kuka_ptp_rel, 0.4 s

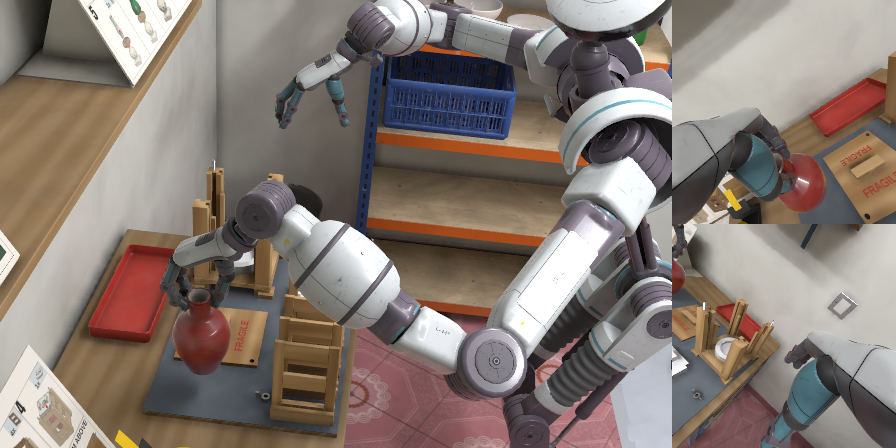R joints 92 58 -59 126 59 -84 52, 651 -193 305, 1 0 -100, 98 18 1, 119, tips 21 -14 152, 30 130 154, 6 130 155. L joints 67 46 -24 95 47 -83 17, 819 387 230, 0 0 -100, -100 6 0, 27, tips 22 -35 153, 30 -79 154, 6 -86 155. Torso joints 480. Base. Camera 603 1638 1259, -1 -83 -56, -100 -4 7

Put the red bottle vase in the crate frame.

L: PTP_REL {A1 0.88, A2 -0.02, A3 0.09, A4 0.06, A5 0.28, A6 -0.93, A7 -0.02}
L: GRIP(12.1)
L: SET_thumb({thumb_x -0.3, thumb_y -1.8, thumb_z -0.4})
L: SET_index({index_x 0.1, index_y 1.0, index_z -0.2})
L: SET_middle({middle_x 0.1, middle_y 1.6, middle_z -0.2})
